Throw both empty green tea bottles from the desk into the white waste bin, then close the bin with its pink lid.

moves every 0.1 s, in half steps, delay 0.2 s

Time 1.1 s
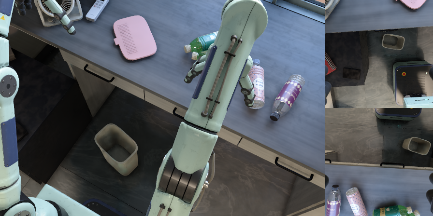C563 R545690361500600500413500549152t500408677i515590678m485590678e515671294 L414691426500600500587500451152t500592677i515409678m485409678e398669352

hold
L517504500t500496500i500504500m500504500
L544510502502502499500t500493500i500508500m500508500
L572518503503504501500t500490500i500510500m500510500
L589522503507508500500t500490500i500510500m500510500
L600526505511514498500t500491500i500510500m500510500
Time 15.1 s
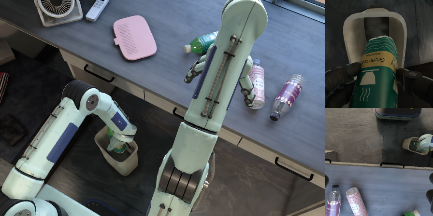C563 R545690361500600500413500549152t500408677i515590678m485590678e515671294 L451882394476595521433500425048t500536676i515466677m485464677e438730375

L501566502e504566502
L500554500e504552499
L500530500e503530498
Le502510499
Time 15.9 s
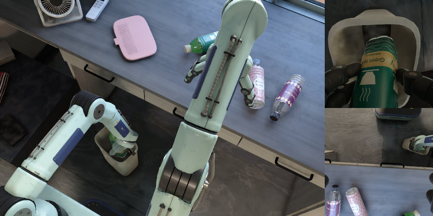C563 R545690361500600500413500549152t500408677i515590678m485590678e515671294 L451899395476595521433500425048t500536676i515466677m485464677e440748375

Li500499500m500499500
hold
Lt500499500i500499500m500499500
Lt500500499i500499500m500499500
Lt500504500i500495500m500495500
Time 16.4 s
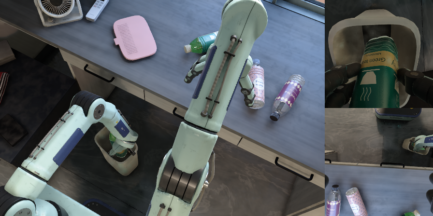C563 R545690361500600500413500549152t500408677i515590678m485590678e515671294 L451899395476595521433500425052t500538676i515465677m485463678e440748375

Lt500509500i500489500m500490500
Lt500513500i500486500m500488500
Lt500510500
hold
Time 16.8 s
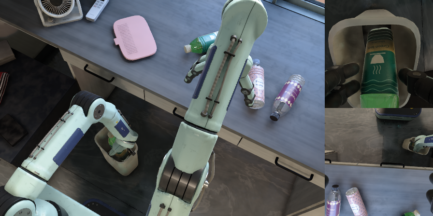C563 R545690361500600500413500549152t500408677i515590678m485590678e515671294 L451899395476595521433500425064t500544676i515458678m485456678e440748375

hold
hold
hold
L502488499
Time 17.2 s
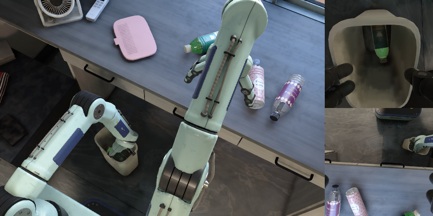C563 R545690361500600500413500549152t500408677i515590678m485590678e515671294 L451899395476595521433500425079t500551676i515450677m485450678e440748375

L505464497i500499501
L514438488
L524420479495500496500
L535414469493500493500
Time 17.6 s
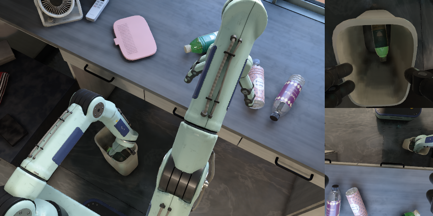C563 R545690361500600500413500549152t500408677i515590678m485590678e515671294 L451894394477595522433501425079t500551676i515449678m485450678e440745375

L545412463491500489500
L553414453487500487500
L558418449486500486500
L561424447487500487500e470444498
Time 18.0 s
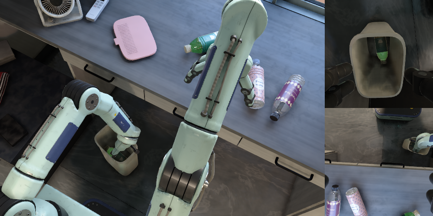C563 R545690361500600500413500549152t500408677i515590678m485590678e515671294 L460876387483597517433501426080t500552676i515449678m485450678e439728374

L562428446487500487500
L556436448489500491500
L549446455491500494500
L535464469
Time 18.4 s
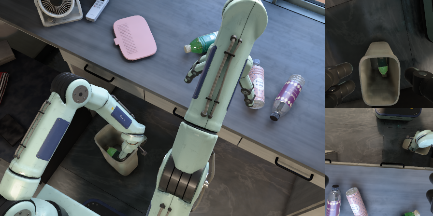C563 R545690361500600500413500549152t500408677i515590678m485590678e515671294 L472860375492599508433501426080t500552676i515449678m485450678e433715373

L515484487
L504498495
hold
L500500500
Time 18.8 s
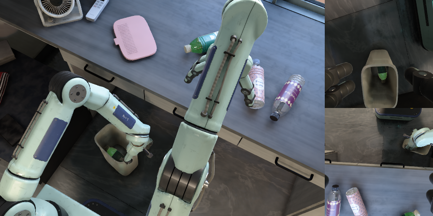C563 R545690361500600500413500549152t500408677i515590678m485590678e515671294 L478854370494600505433500426080t500552676i515449678m485450678e434710371

L498496501
L500472500499500498500
L499444498499498498500
L498416497498496497500
L497400495497494495500
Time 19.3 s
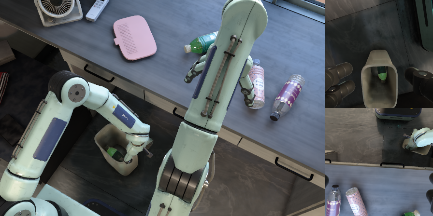C563 R545690361500600500413500549152t500408677i515590678m485590678e515671294 L478852370494600505433500426080t500552676i515449678m485450678e433709371

L496390493493490493500
L494388492492486491500e420436489
L494388492489484488500
L494386492487482485500
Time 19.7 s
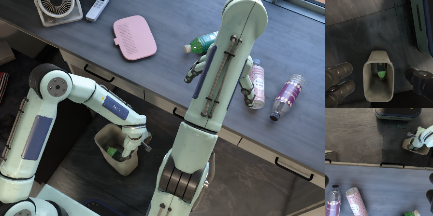C563 R545690361500600500413500549152t500408677i515590678m485590678e515671294 L478832369498600503437501423080t500552676i515449678m485450678e422694368

L494386494485478481500
L495384496485476481500
L497384499487476480500
L501384502488478479500
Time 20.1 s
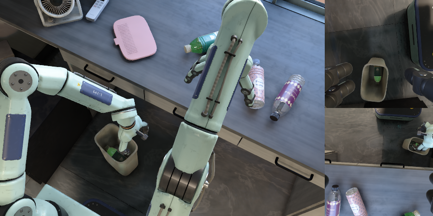C563 R545690361500600500413500549152t500408677i515590678m485590678e515671294 L477808367509599496447501415080t500552676i515449678m485450678e403681364

L506386508487478477500e419466463
L509386513489476476500e428472461
L514388522490476478500e441474462
L522390529492476477500
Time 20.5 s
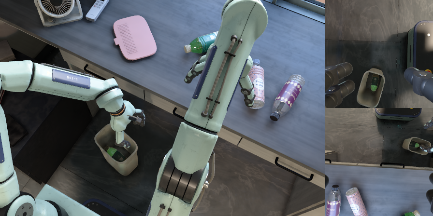C563 R545690361500600500413500549152t500408677i515590678m485590678e515671294 L478784367525596491462501407080t500552676i515449678m485450678e385671355

L528396542493478476500
L532404551493478476500
L540414563495476475500
L545426571496476476500
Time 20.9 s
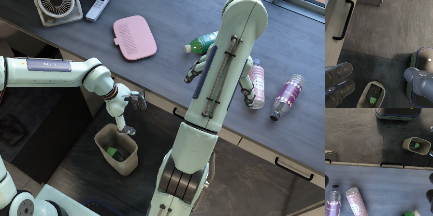C563 R545690361500600500413500549152t500408677i515590678m485590678e515670294 L482761373542590491479501402080t500552676i515449678m485450678e375666347

L551436579498476475500
L557444585499476474500e508522530
L559456588500476476500
L559466591502476474500
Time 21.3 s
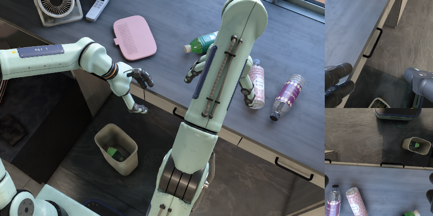C563 R545690361500600500413500549152t500408677i515590678m485590678e515670294 L491744387558582497495500400080t500552676i515449678m485450678e375667348

L561474591504476473500
L562478593505476475500
L564484595506476477500
L564490595506476477500
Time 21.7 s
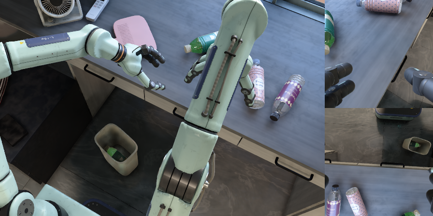C563 R545690361500600500413500549152t500408677i515590678m485590678e515671294 L504736406570571508512499401080t500552676i515449678m485450678e379672355

L564498595507478478500
L565504594508480480500
L568510594506484484500e561556544
L567516592506488487500
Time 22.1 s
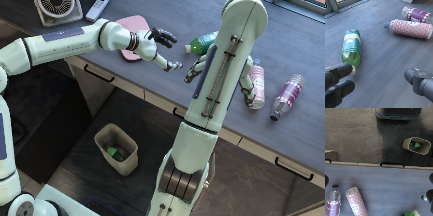C563 R545690361500600500413500549152t500408677i515590678m485590678e515671294 L518733425578559522527499404080t500552676i515449678m485450678e389679363

L562528586504492492500
L556536573504494495500
L546540554
L535540534
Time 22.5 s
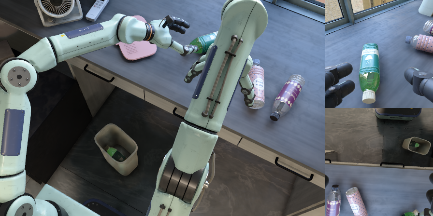C563 R545690361500600500413500549152t500408677i515590678m485590678e515670293 L532736444581551529535499406080t500552676i515449678m485450678e404692372

L519526518
hold
hold
hold
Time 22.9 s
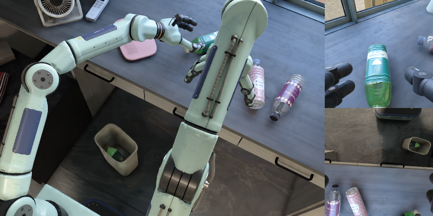C563 R545690361500600500413500549152t500408677i515590678m485590678e515670293 L539744452581550531536499407080t500552676i515449678m485450678e414703376

hold
hold
L508516504
L515534512500502500500
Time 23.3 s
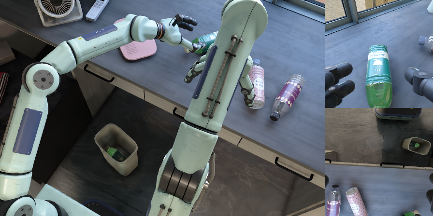C563 R545690361500600500413500549152t500408677i515590678m485590678e515670294 L539743452581550531536500407080t500552676i515449678m485450678e414703375

L518542512
L514534510
L509518503
hold
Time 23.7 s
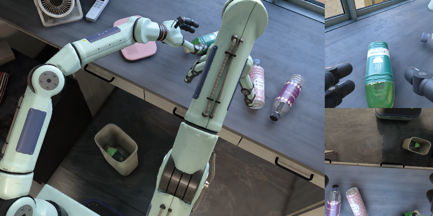C563 R545690361500600500413500549152t500408677i515590678m485590678e515670293 L542749454581550530535500406080t500552676i515449678m485450678e416708377

hold
hold
L504512502
L511526505
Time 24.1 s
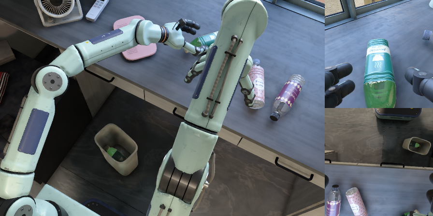C563 R545690361500600500413500549152t500408677i515590678m485590678e515670293 L543752455581550531535500406080t500552676i515449678m485450678e418709377

L516536506
L516536506
L512530504
L509524503
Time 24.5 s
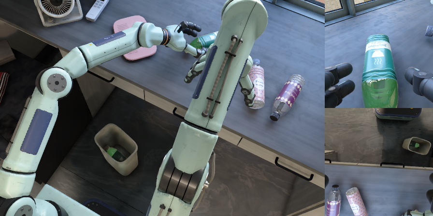C563 R545690361500600500413500549152t500408677i515590678m485590678e515670293 L545757456581550530535500406080t500552676i515449678m485450678e420713378

L506512501
hold
L500500500
Lt500498501i500502500m500502501
